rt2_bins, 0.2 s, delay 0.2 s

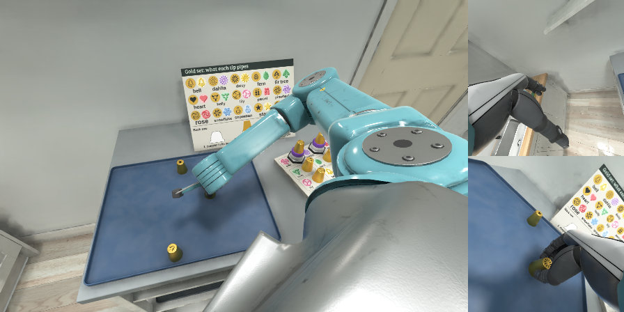R 405 -319 856, 0 0 -100, 75 -66 0, 23, tips 15 26 124, 21 64 126, 4 64 125. L 520 226 1426, 0 0 -100, -100 0 0, 96, tips 15 12 123, 21 -106 124, 4 -106 125. Base. Head -52 46. Camera 105 -63 1402, 43 -55 -72, -79 -62 0

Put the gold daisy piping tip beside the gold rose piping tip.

0 124 122 141 128 128 124 232 128 128 128 128 128 128 128 128 128 128 128 128 128 128 128 0 128 128 128 128 128 128 128 128 128 128 128 128 128 128
